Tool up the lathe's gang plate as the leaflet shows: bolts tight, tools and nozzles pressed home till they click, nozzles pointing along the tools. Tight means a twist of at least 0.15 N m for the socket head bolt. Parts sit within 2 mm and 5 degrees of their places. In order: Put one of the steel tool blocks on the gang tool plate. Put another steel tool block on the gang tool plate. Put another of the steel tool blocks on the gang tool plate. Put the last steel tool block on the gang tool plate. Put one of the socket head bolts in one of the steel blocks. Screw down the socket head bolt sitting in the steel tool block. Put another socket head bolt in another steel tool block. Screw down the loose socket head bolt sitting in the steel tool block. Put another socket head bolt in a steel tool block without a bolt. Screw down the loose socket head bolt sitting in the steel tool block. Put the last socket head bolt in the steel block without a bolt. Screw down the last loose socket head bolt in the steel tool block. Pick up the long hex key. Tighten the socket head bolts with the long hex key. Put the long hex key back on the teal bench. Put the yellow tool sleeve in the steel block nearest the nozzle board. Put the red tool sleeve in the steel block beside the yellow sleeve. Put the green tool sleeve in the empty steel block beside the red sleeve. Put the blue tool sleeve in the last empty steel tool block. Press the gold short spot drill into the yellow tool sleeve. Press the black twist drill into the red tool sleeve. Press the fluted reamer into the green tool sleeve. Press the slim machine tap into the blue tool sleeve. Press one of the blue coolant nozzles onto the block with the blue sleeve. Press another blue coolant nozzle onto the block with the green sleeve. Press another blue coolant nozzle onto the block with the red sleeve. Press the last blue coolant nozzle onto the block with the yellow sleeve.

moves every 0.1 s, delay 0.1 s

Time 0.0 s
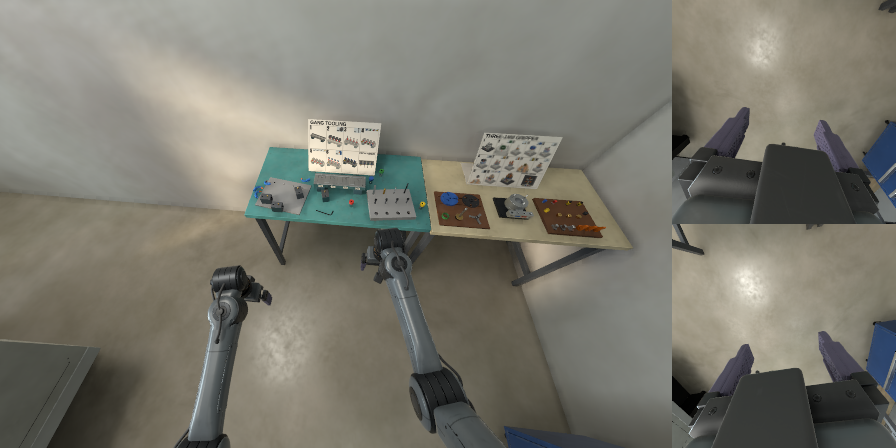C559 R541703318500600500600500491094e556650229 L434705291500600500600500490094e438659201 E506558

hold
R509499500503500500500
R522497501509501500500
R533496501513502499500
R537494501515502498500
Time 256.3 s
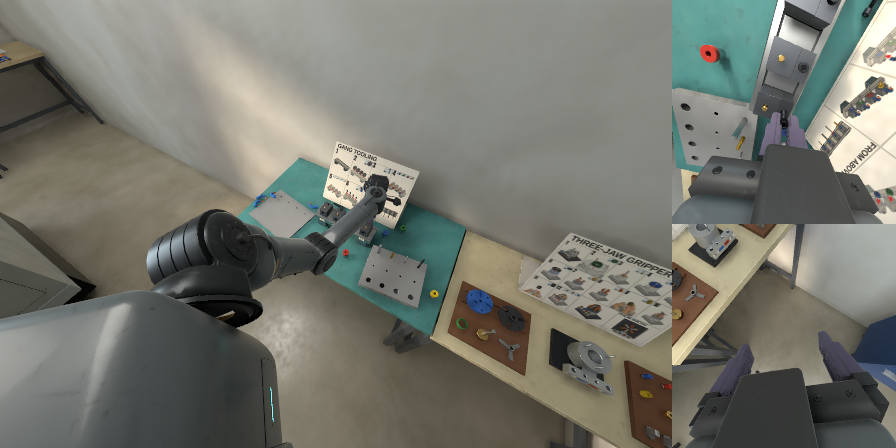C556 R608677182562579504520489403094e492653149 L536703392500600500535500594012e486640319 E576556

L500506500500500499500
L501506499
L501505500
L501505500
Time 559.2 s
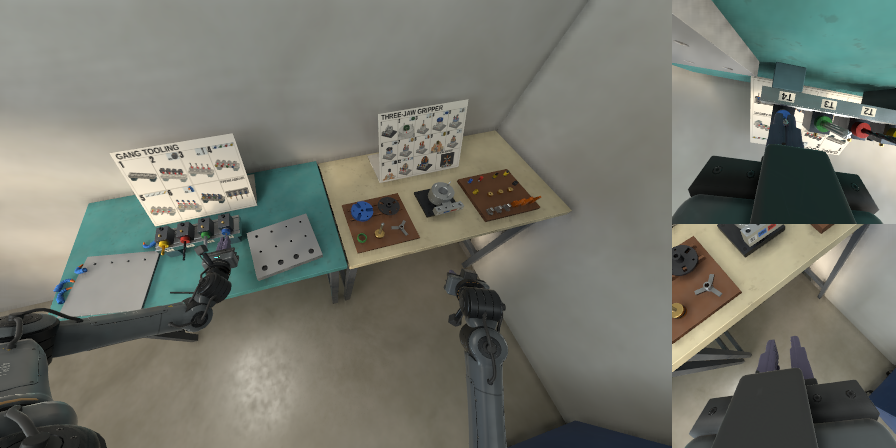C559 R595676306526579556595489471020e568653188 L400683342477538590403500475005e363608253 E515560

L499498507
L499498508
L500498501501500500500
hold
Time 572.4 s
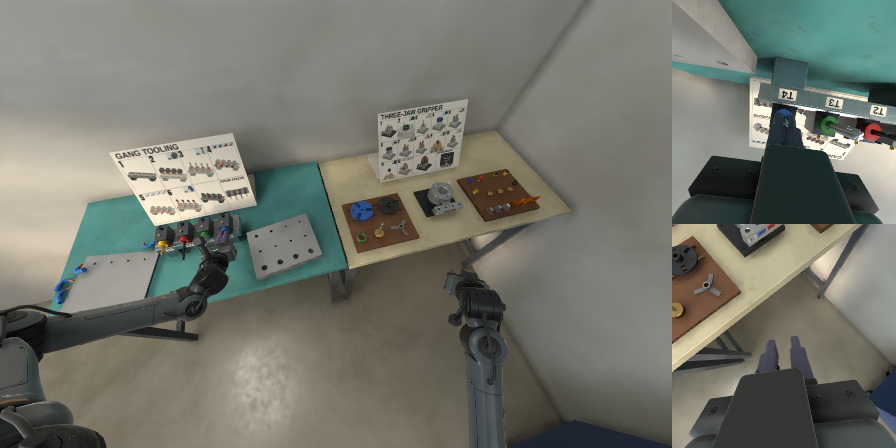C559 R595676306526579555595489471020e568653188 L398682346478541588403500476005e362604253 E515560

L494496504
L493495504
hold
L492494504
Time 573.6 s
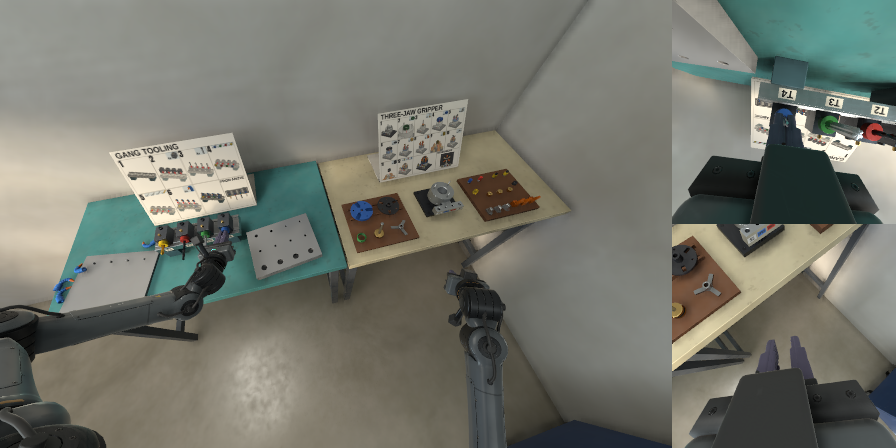C559 R595676306526579555595489471020e568653188 L398682346481542588402500478005e360602253 E515560

L495494505
L496492504
L496491504
L497491505
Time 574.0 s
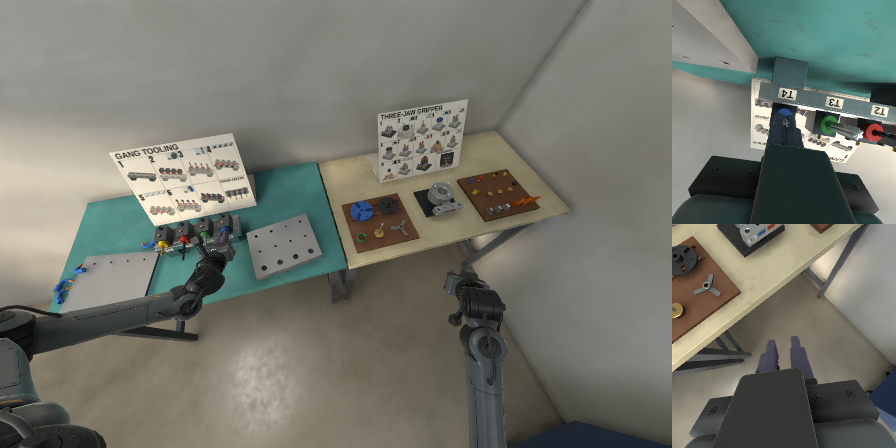C559 R595676306526579555595489471020e568653188 L398682346481543588402501478005e360602253 E515560

L497491506
L497493507
L497495507
L497496507
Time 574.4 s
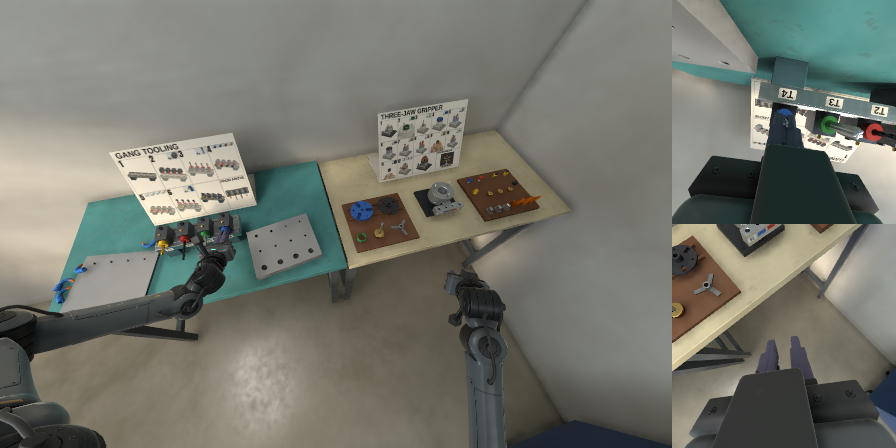C559 R595676306526579555595489471020e568653188 L398682346480543588402501478005e360602253 E515560

L498498507502501499500
hold
L498498506
L498498505
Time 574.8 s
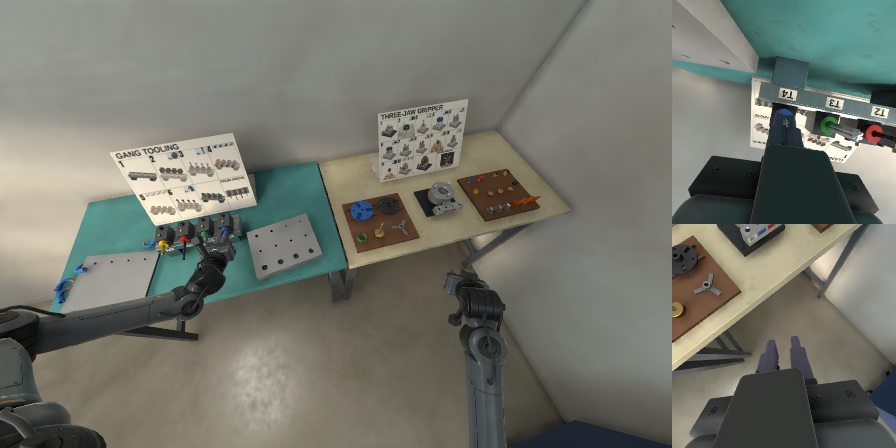C559 R595676306526579555595489471020e568653188 L398682346481542589402502478005e361602253 E515560

L498497505
L499497505
L500498505501500501500
L501497505
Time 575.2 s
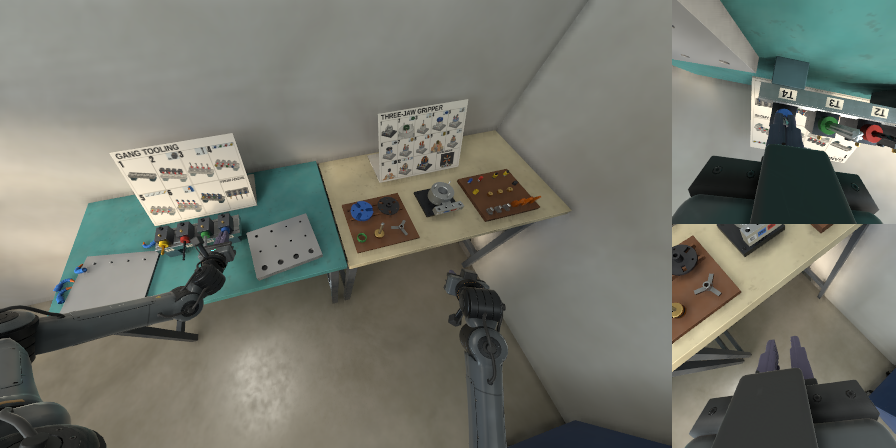C559 R595676306526579555595489471020e568653188 L398682346481542589402502478005e361602253 E515560

hold
L502498505
L503498506
L503499506
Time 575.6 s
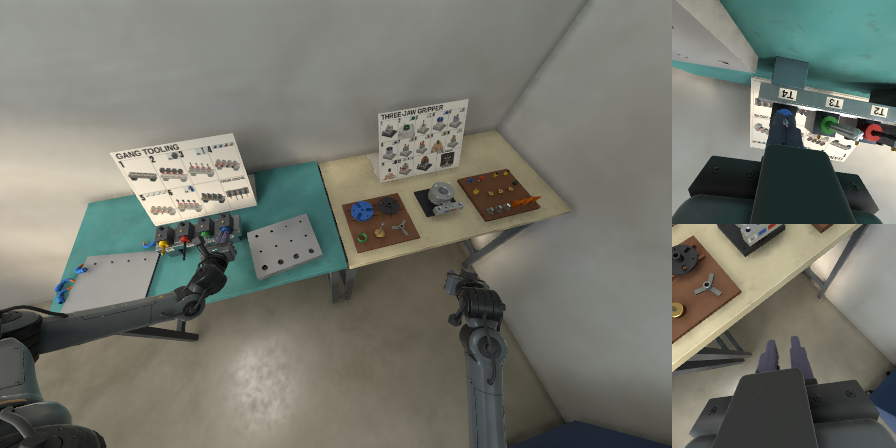C559 R595676306526579555595489471020e568653188 L398682346479542588403501477005e361603253 E515560

L504499506
L505500505
L505501505
L506502505
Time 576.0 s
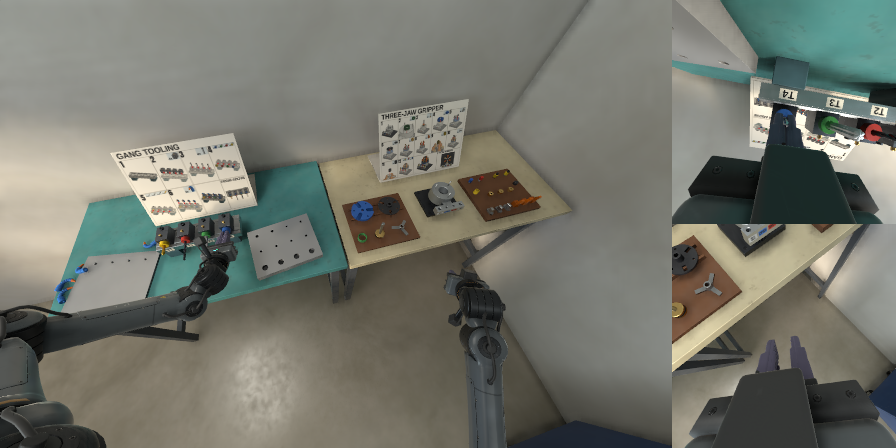C559 R595676306526579555595489471020e568653188 L399682346478541588403500476005e362604253 E515560

L504501505
L502499504501501500500
hold
hold
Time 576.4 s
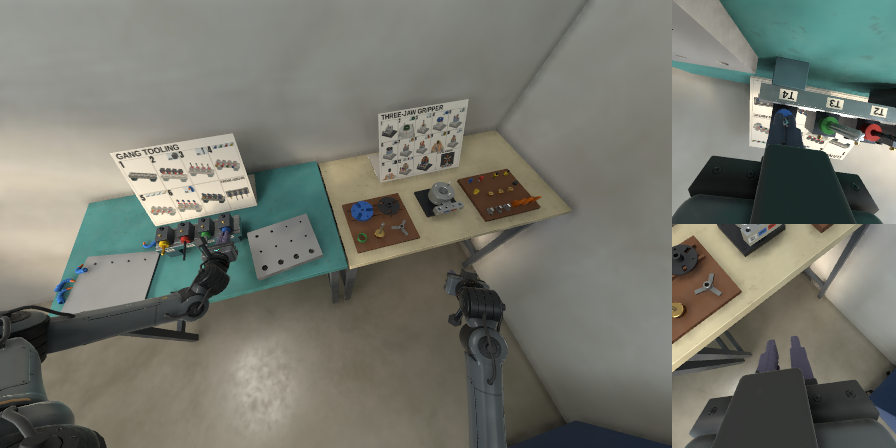C559 R595676306526579555595489471020e568653188 L399682346477541589403500475005e362605253 E515560

L503500503
L504501502
L504503500
L503503501
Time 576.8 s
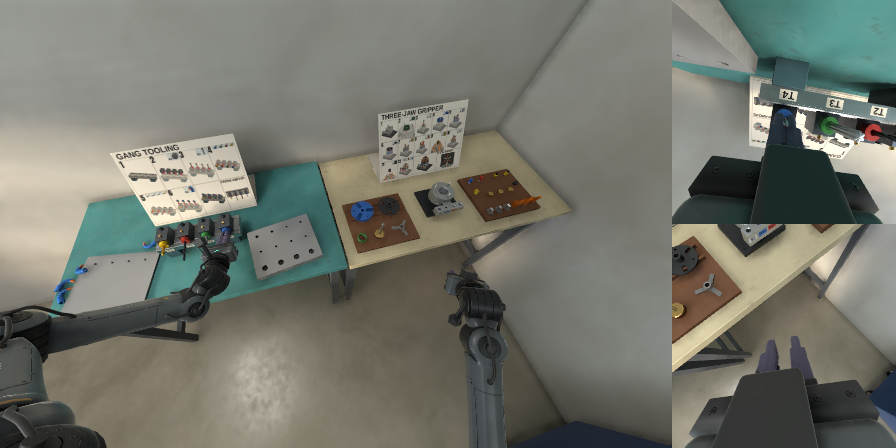C559 R595676306526579556595489471020e568653188 L399682346477540589403500475005e363605253 E515560

L503504502
L502504502
L502503502
L501501502
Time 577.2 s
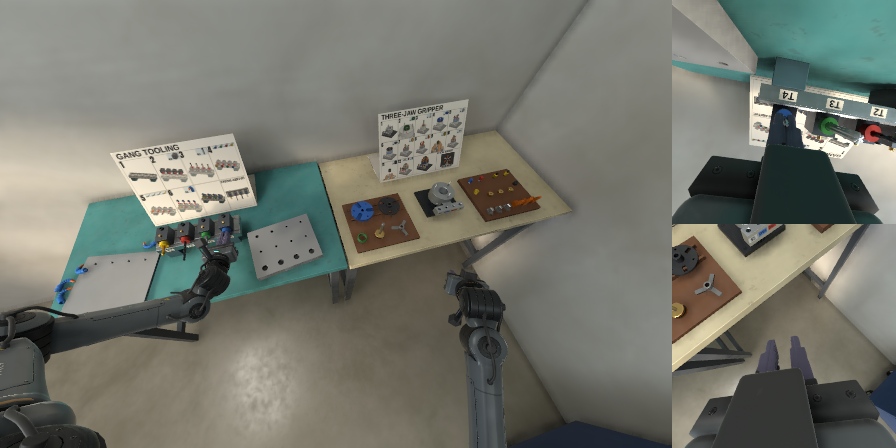C559 R595676306526579556595489471020e568653188 L399682346478539589403501475005e363606253 E515560

L500499502
L500498501499501501500
L499496502
hold
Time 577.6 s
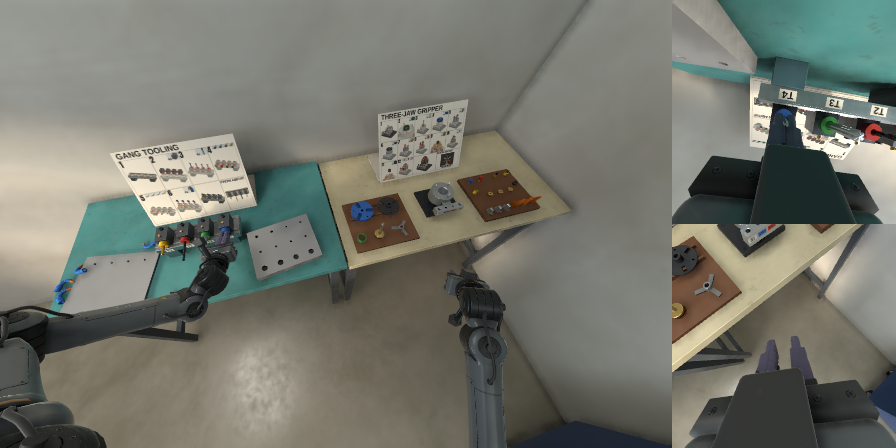C559 R595676306526579556595489471020e568653188 L398682346478541588403499476005e362605253 E515560

L499496503
L498496503
L498497504
hold
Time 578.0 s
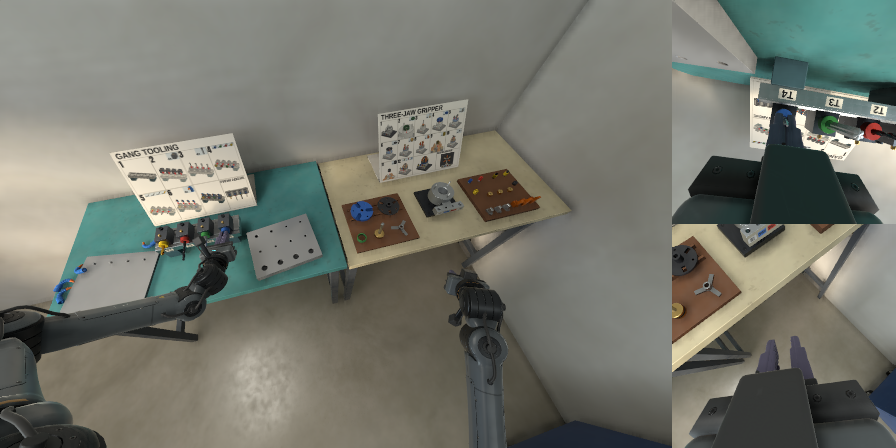C559 R595676306526579556595489471020e568653188 L398682346478542588403499476005e361604253 E515560

L497497505
L496497504
L495497504
hold
L494496504
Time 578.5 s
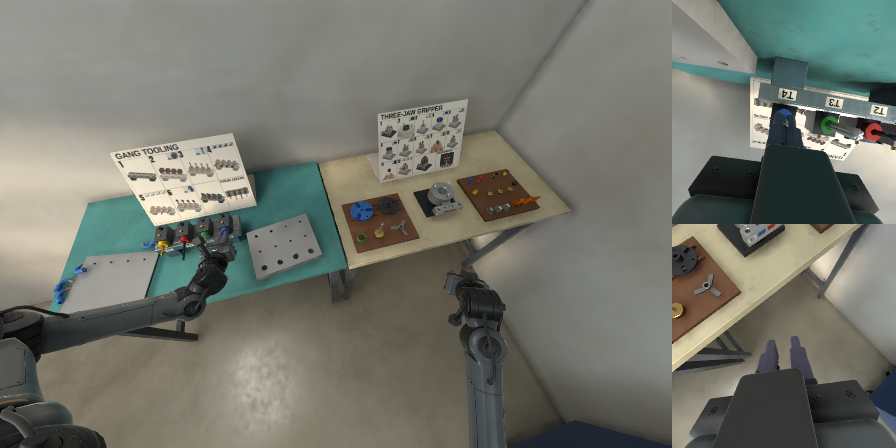C559 R595676306526579556595489471020e568653188 L398682346479542588403500477005e361604253 E515560

L493496504
L492496503
L492495504
L491494504
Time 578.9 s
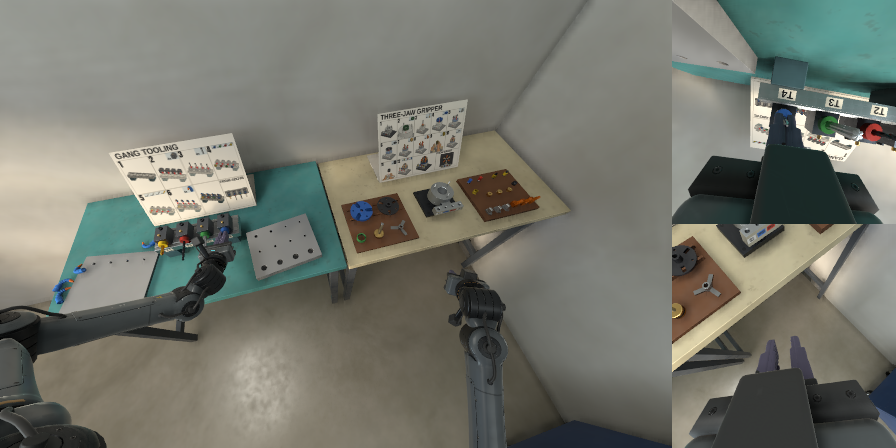C559 R595676306526579556595489471020e568653188 L398682346480542589403500478005e361603253 E515560

L490493504
L490492504
hold
L492493505503498500500
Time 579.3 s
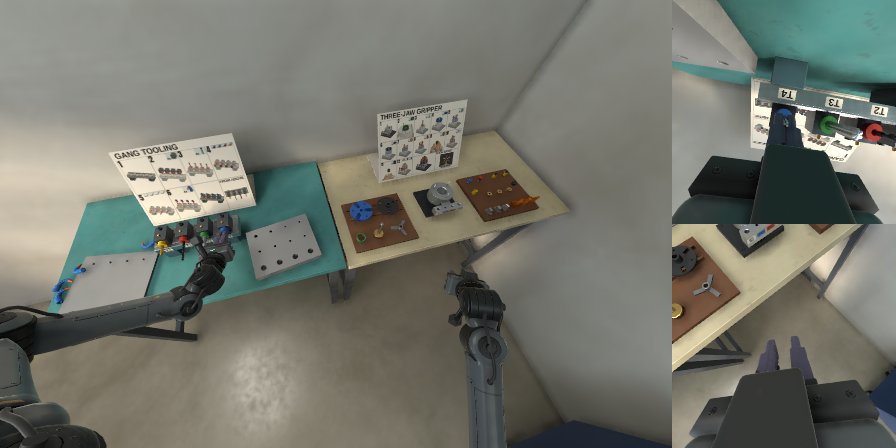C559 R595676306526579555595489471020e568653188 L398682345480542588402500478005e360602253 E515560

L493495506503498499500
L494496507503499499500
L495497507503499499500
L497497507
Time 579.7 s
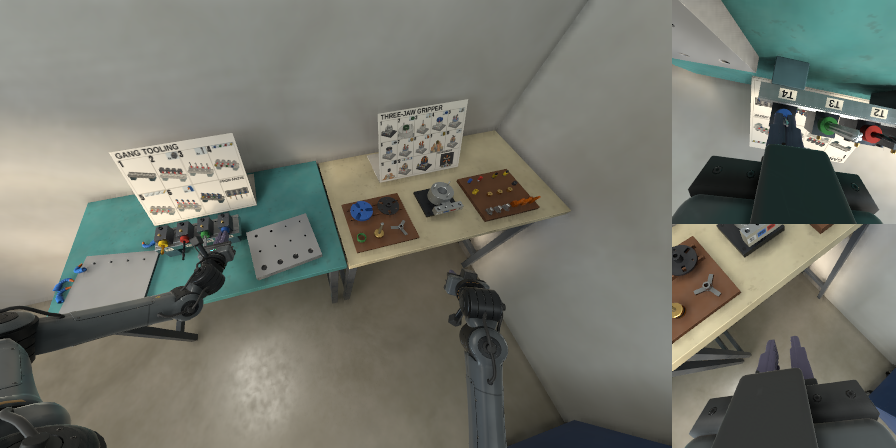C559 R595676306526579555595489471020e568653188 L398682346481542589403503478005e360602253 E515560

L498497506502499500500
hold
L498497506501500499500
L499496506
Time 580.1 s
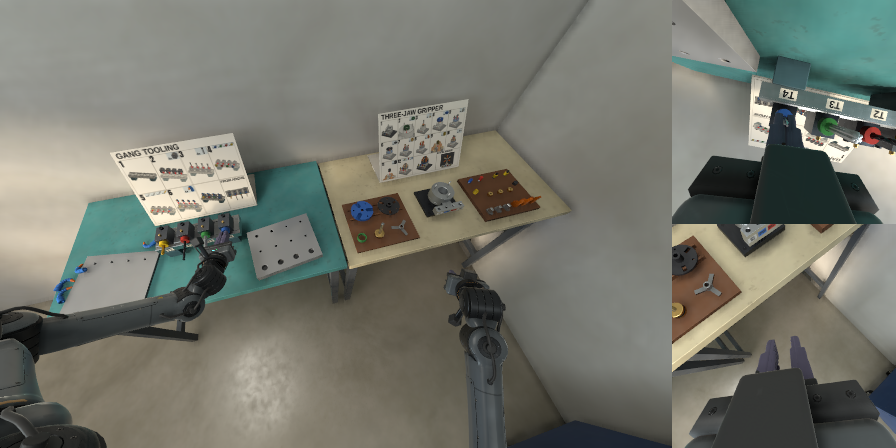C559 R595676306526579555595489471020e568653188 L398682346480541589403504477005e361603253 E515560

L499496505
hold
L500496506
L501496506
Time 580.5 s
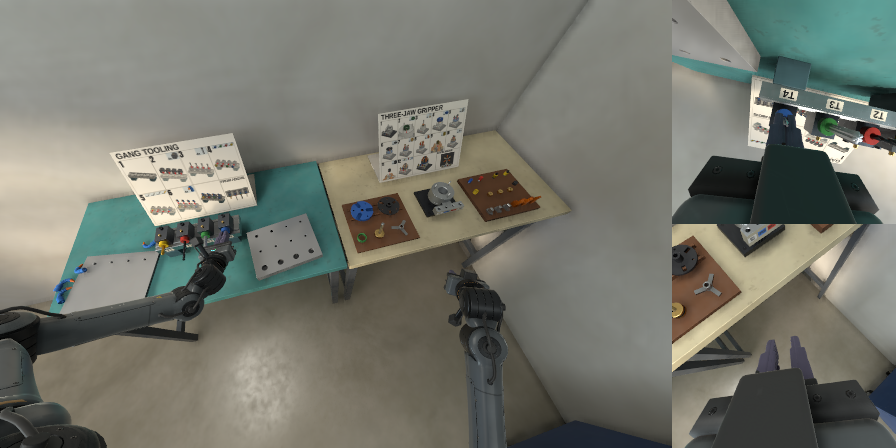C559 R595676306526579555595489471020e568653188 L398682346481542589403505476005e361603253 E515560

L502496506
L503496506
L503497507
hold
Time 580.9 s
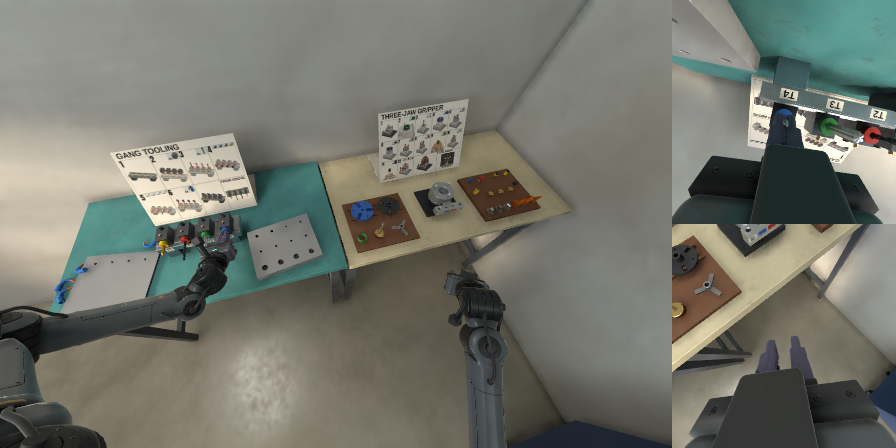C559 R595676306526579555595489471020e568653188 L398682346480542588403504476005e361603253 E515560

L504497506
L504498506501501501500
L504498506501502502500
L504498506502502500500
